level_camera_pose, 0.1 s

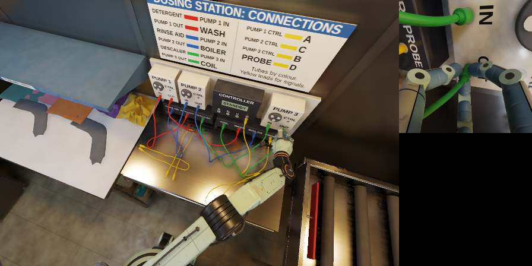R 392 828 452, 30 28 91, 59 -81 6, 12, tips 0 -14 146, 12 6 145, -13 6 146. Base. Camera 1909, -2 88 48, 100 2 0
R598707363530528591559419506012t500500500i500500500m500500500 B500500500

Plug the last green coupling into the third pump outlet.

R597705362530528591559419506019t500495500i504503500m497504500
